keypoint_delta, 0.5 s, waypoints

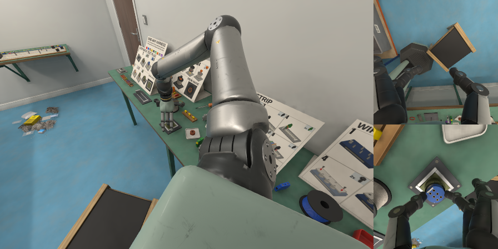R -102 535 602, 2 100 0, -3 0 -100, 33, tips 0 -26 145, 23 79 144, 0 24 146, -23 79 144. L -424 374 -33, 0 100 0, -47 0 88, 57, tips 0 38 145, 23 -102 130, 0 -36 146, -23 -99 133. Base. Head -63 43. Camera 588, 0 69 73, 100 0 0

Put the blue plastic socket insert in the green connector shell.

R500496500500500504500500496t500499500i500500500m500501500r500500500 L500500500497500504502500496t500501500i500500500m500500500r500496496 B500500500
